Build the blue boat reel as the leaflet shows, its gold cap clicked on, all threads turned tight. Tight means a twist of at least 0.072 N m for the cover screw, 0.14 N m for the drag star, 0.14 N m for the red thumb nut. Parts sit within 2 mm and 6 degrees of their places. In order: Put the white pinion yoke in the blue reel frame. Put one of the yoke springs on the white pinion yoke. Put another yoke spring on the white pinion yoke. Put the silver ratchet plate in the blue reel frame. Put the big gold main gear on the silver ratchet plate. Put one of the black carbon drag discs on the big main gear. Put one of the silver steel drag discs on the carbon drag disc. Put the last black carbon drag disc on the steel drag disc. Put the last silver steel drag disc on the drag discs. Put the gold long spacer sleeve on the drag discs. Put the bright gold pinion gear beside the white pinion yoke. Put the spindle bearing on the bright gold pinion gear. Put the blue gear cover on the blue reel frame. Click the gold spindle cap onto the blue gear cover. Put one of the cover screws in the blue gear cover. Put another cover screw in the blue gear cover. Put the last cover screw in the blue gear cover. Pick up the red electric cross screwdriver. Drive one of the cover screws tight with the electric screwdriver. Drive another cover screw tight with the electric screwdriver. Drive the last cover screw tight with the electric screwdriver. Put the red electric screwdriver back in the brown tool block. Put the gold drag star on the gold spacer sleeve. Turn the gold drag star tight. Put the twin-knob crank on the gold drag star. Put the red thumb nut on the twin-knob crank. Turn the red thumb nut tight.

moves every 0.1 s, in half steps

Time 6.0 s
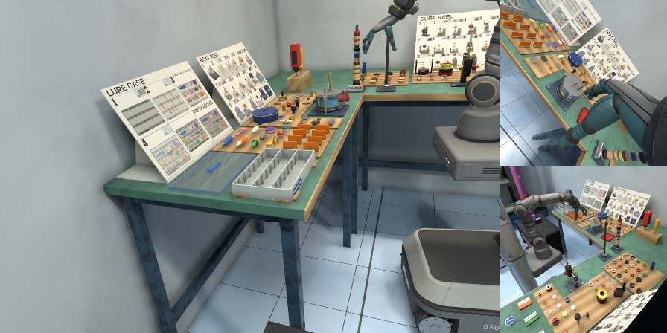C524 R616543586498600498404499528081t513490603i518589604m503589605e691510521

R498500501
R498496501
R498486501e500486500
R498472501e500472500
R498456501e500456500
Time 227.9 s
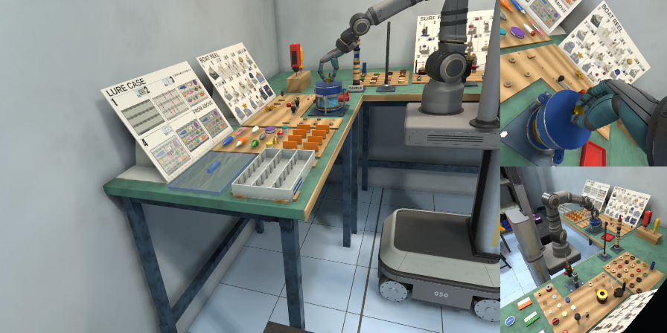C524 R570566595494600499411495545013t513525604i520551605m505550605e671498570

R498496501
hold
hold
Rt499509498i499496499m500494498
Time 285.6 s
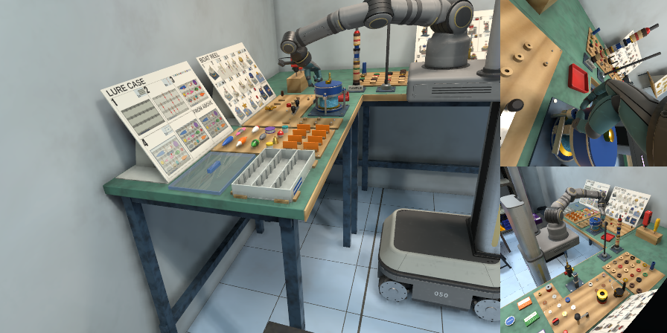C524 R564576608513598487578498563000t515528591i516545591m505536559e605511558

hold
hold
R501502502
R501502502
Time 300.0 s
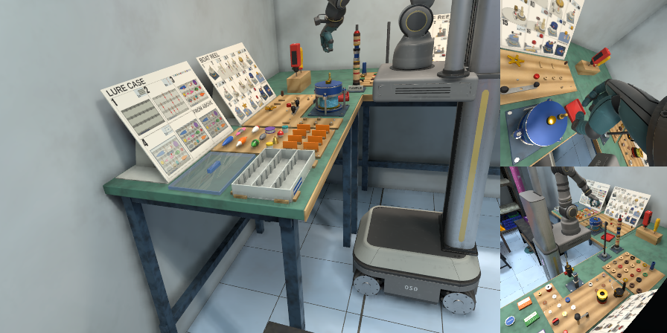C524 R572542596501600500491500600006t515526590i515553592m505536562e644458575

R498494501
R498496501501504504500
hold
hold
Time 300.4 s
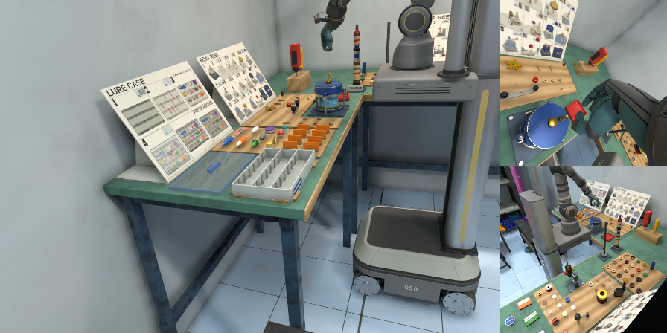C524 R572541596497600501494499600006t515526590i515553592m505536562e645458573

hold
R496498529500502500500
R490496560500506500500
R484494598500512500500
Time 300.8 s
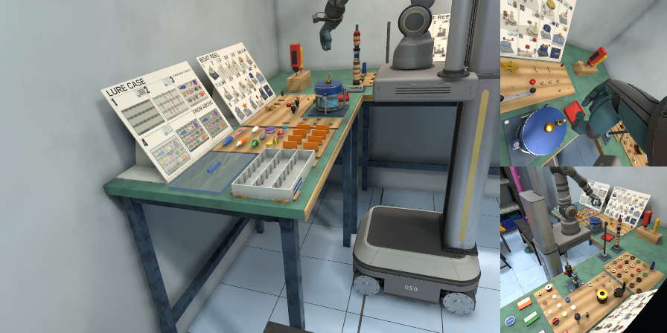C524 R571541601497600501496499600006t515526590i515553592m505536562e645458574

R478492624500518500500
R477492639501520502500
R475492648501522502500
R476494649501522502500
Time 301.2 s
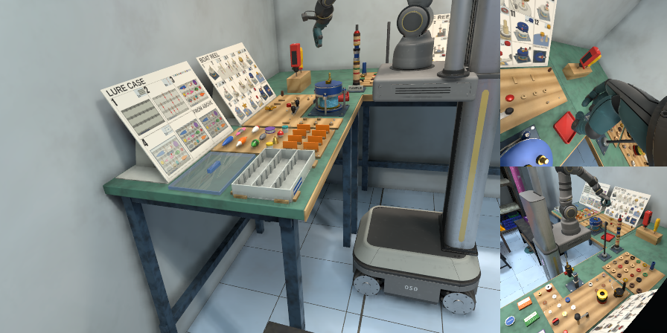C524 R567540621497600501506499600006t515526590i515553592m505536562e639458578

R474494651500522500500
R476494649502522499500
R476494649503524501500
R477494651503524501500
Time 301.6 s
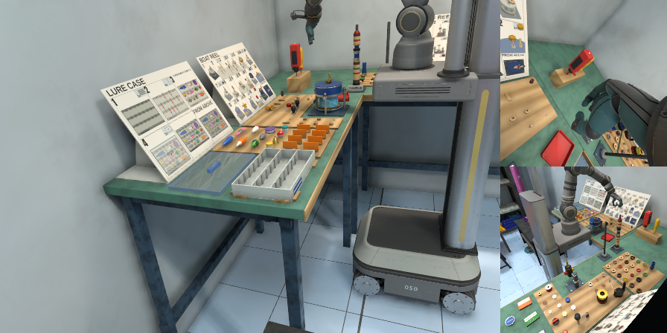C524 R564539644498600501518499598006t515526590i515553592m505536562e630460588

R476494649501524502500
R473494649501522502500
R473494649501522502500
R473496649501522502500
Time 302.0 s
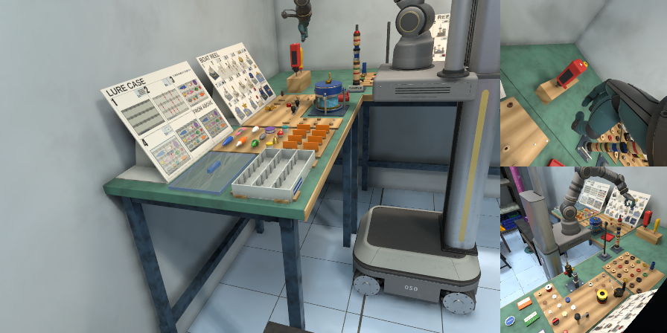C524 R560538667498600501530499595006t515526590i515553592m505536562e620466599

R474498651501522502500e442574588
R473498649501522502500e440590589
R474500643503522501500e439606588
R478504624503518501500
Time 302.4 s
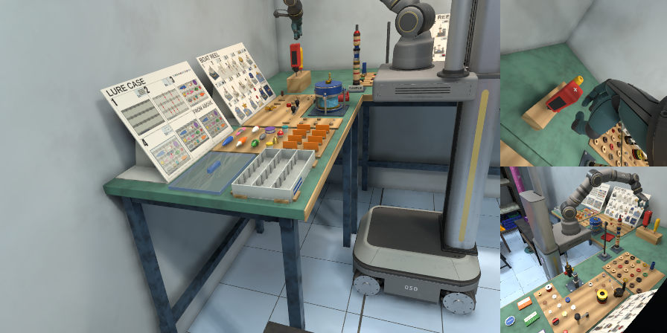C524 R557537690498600502542499591006t515526590i515553592m505536562e611479613

R482506597503512501500
R490506563
hold
R499500513501502502500
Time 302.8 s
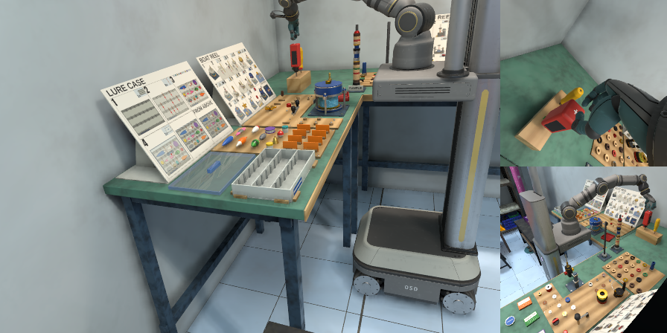C524 R555538699498600502545499589006t515526590i515553592m505536562e605492620

hold
R498500501
R498500501500500500500
hold
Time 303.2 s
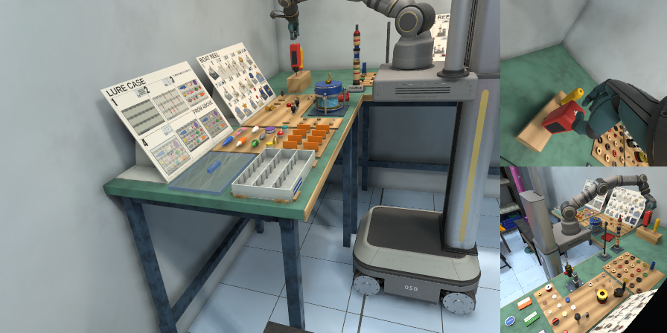C524 R555538700498600502546499589006t515526590i515553592m505536562e605492621

hold
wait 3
R502500499
hold
R501498497
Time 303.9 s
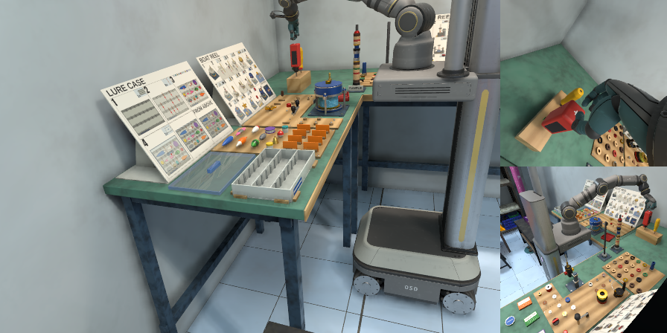C524 R555538700498600502546499589006t515526590i515553592m505536562e605492621

hold
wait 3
Rt500500501i500501501
Rt500494507i499508508m499500507
Rt500481514i499521514m498511529
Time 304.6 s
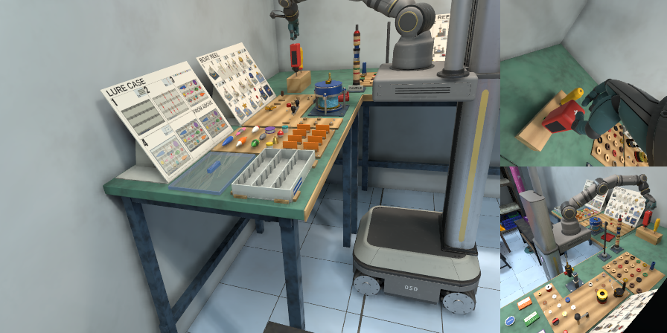C524 R555538699498600502546499589008t514525592i514555594m505536563e605492620

Rt499471513i501531511m498537541
Rt500471507i502525505m499550535
Rt499480500i504515499m499539517
Rt499489498i503506498m500523502
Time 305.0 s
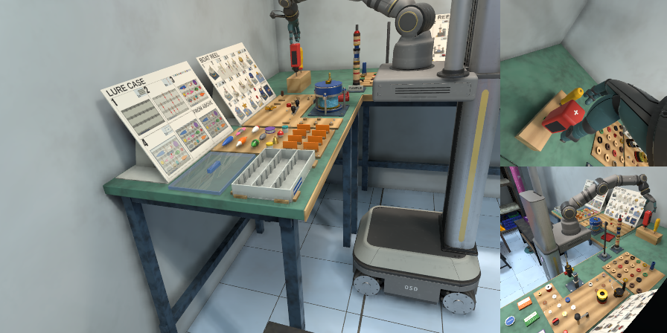C524 R555538699498600502546499589076t514494605i516586605m503579606e605492620

Ri502503499m500511499
hold
R501500502t500502501i501501500m501500500
R502512503t500509501i500495500m500492500
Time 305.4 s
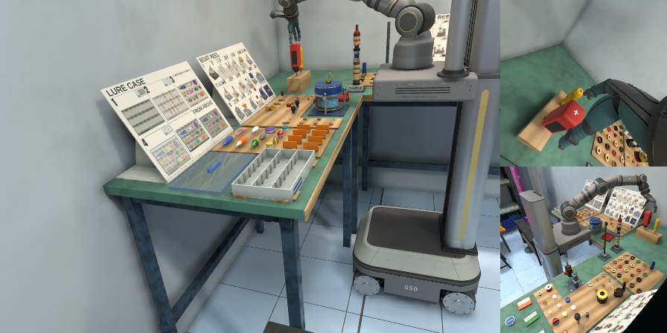C524 R555538699498600502546499589081t513490603i518587605m503589605e605492620

R503532505500502500500t500510501i500490500m500488500
R505552507t500506501i500496501m500501500
R503566505t500511502i500495501m500498500
R502568503t500498500i500498500m500497500
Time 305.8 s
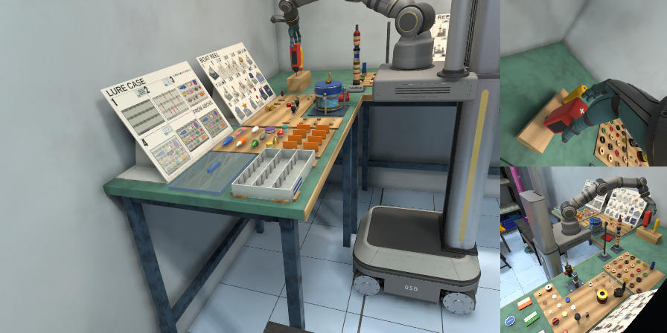C524 R556544700498600502546499589070t513499605i518580606m503583606e604493621

R501564502t500499499i500499499m500496500
R500548500i500500499m500496500
R500530500t500501499i500500499
Rt500503500
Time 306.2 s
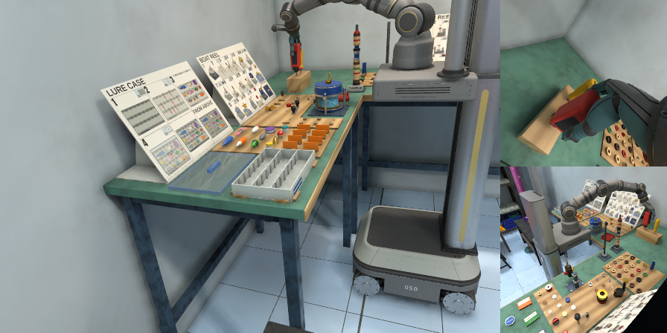C524 R556553700498600502546499589066t513499605i518577605m503578605e604495622

Rt500514501i500491501m500495500
Rt500502500i500497500m500497500
Rt500503500i500495500m500495500
Rt500500499i500498499m500495500
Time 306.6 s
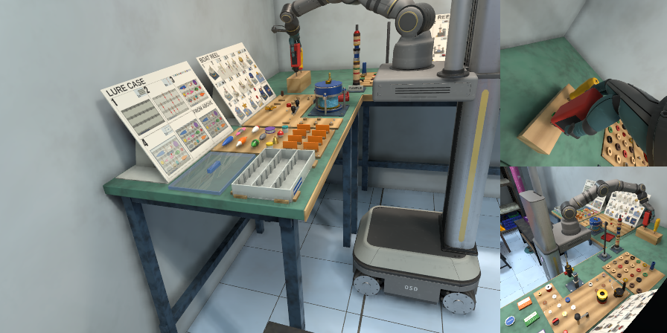C524 R556554700498600502546499589055t513505605i518572606m503574605e604495622

Ri500496500m500495500
Rt500503500i500495500m500495500
Rt500504500i500495500m500495500
Rt500505500i500495500m500495500
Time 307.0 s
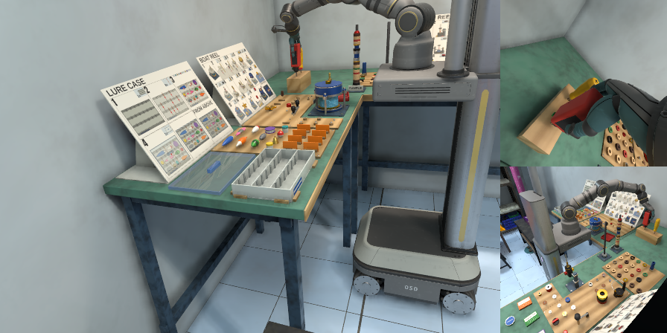C524 R556554700498600502546499589047t513508605i517567605m504568605e604495622

Ri500495500m500495500
Rt500504500i500495500m500495500
Rt500504500i500495500m500495500
Rt500502500i500499500m500499500
Rt501517497i500490498m500495498
Rt502531492i500482495m500491497
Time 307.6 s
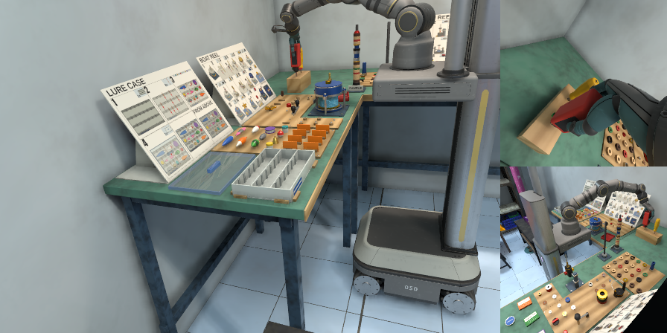C524 R556554700498600502546499589038t513512605i518562605m504563605e604495622

Rt503538487i499476492m500487495
hold
Rt503537486i499474491m500485495
hold
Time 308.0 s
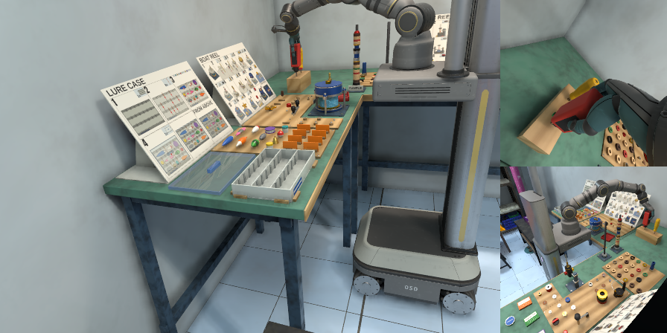C524 R556554700498600502546499589036t513514604i516562605m502562605e604495622

hold
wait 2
R500470500
R500440500
R502400499
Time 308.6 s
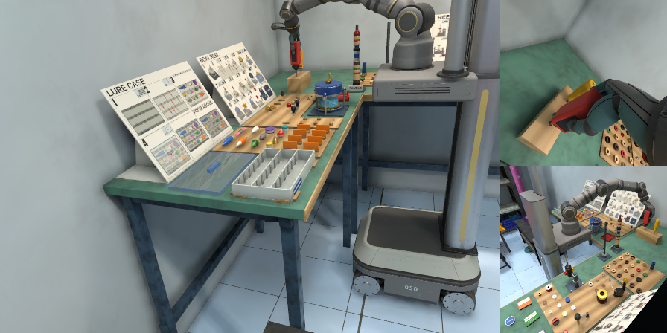C524 R556549700498600502546499589036t513514604i516562605m502562605e604494622

R503376491
R506374462
R508390429
R510422394
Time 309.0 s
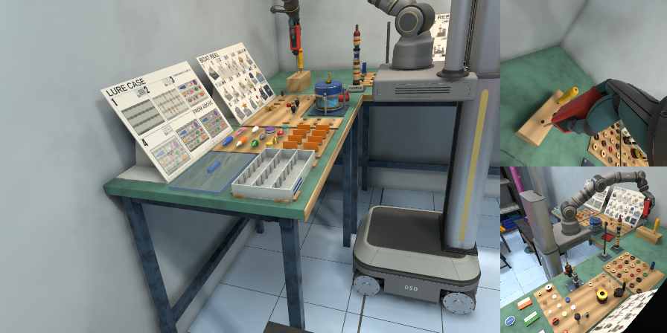C524 R556531694498600503546499589036t513514604i516562605m502562605e606487618

R512454373e549402430
R513476360499500498500
R513486353
R514488350499498498500
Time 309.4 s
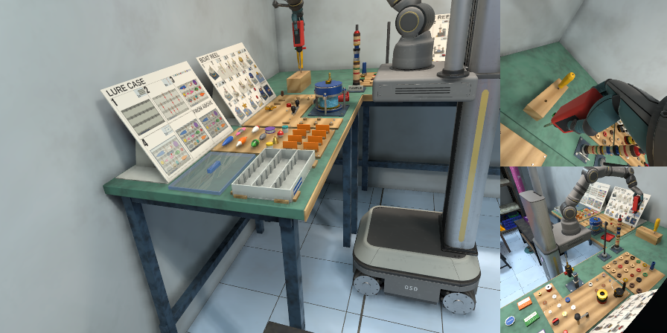C524 R558527673498600503546498589036t513514604i516562605m502562605e613473606

R513490348t502537486
R514490350
R512490351
R514490350
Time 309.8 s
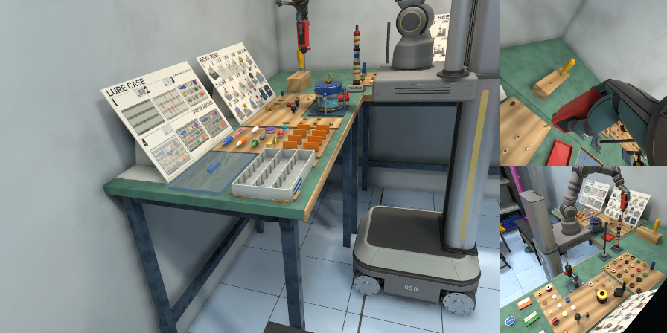C524 R559525650498600503545498589036t513514604i516562605m502562605e620465595

R514490350497500499500
R514490350
R513492353
R513494356499498498500
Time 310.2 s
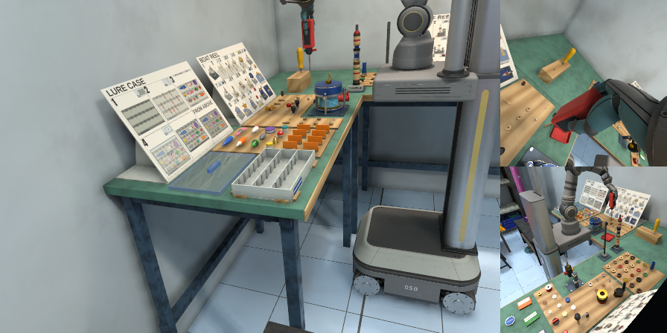C524 R561524627498600502545499589036t513514604i516562605m502562605e626461587

R511496364
R509502385
R508508412
R504508446
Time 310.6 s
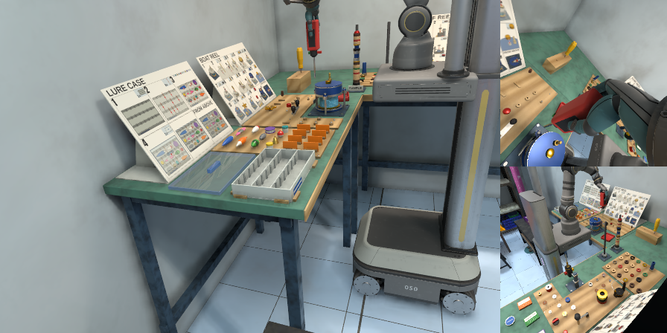C524 R563525610498600503544499590036t513514604i516562605m502562605e629460582

R504506473
hold
hold
Rt501537486
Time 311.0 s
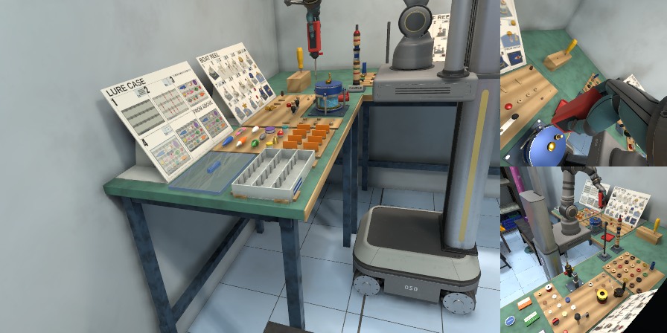C524 R563526607498600502544499590036t513514604i516562605m502562605e629460582

hold
hold
R499508503498500501500
R501518504499500503500
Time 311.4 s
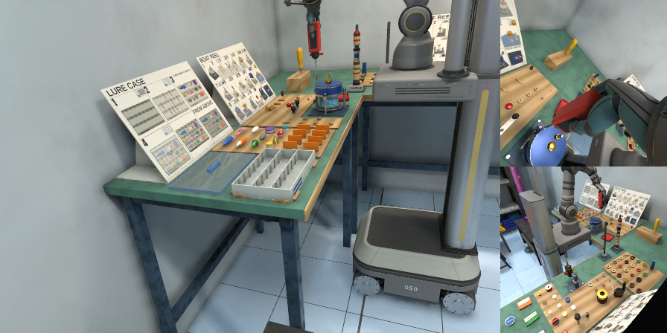C524 R563526607498600502544499590036t510514604i517561605m502562605e629460582

R501524504
R502524503t505537487
R501524502
R501522502
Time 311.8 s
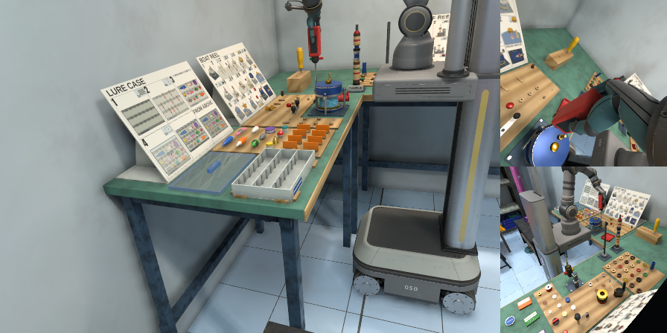C524 R563530608497600502544499590036t511513604i517561605m502562605e629460582

R501518502
R501514502
R501510502
R499508503
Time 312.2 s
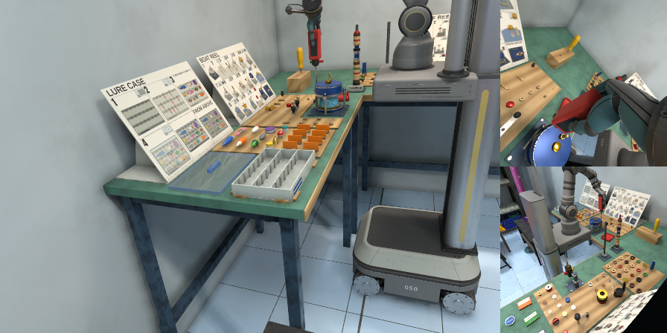C524 R563533608497600502544499590036t511513604i517561605m502562605e628460582

hold
R499504503
hold
hold
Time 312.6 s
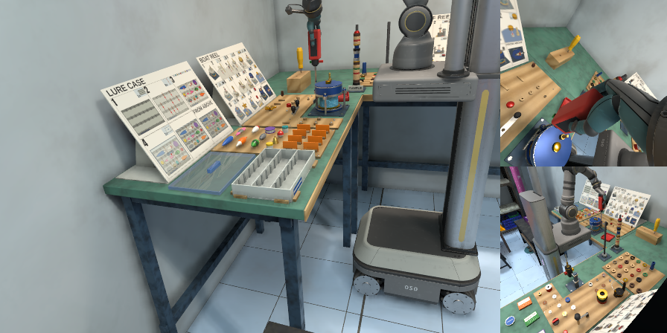C524 R563533608497600502544499590036t511513604i517561605m503562605e628460582

Rt506537486
hold
hold
R501506502
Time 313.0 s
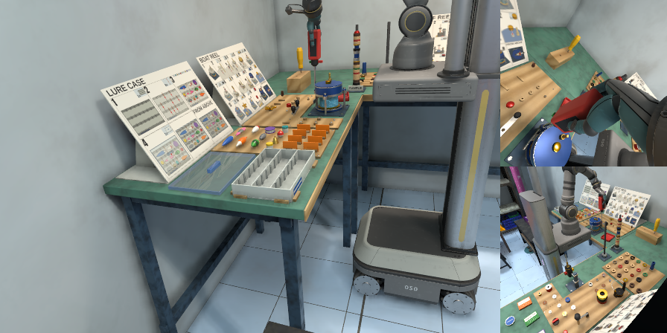C524 R563533608497600502544499590036t513513604i517561605m503562605e628460582

hold
hold
hold
R498504501
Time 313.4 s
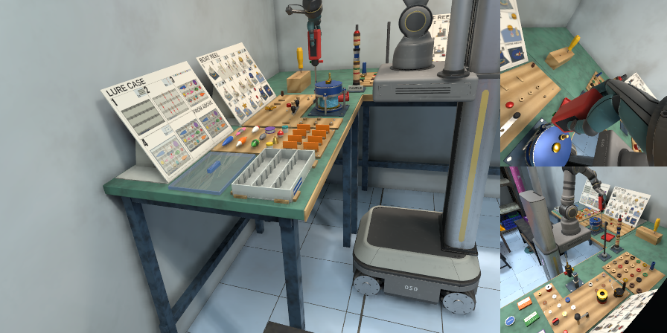C524 R563533608497600503544499590036t513513604i517561605m503562605e628460582

hold
R498506501
hold
hold
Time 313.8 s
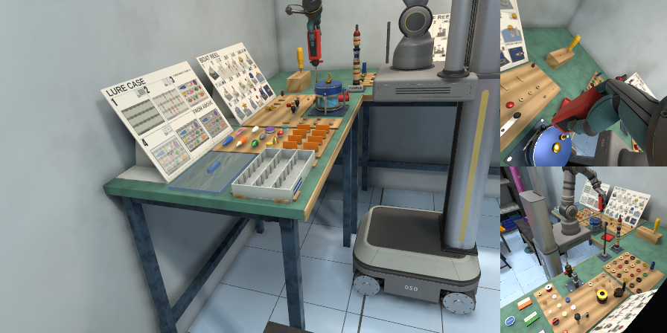C524 R563533608497600502544499590036t513513604i517561605m503562605e628460582

hold
Rt502538486m501486496
hold
hold
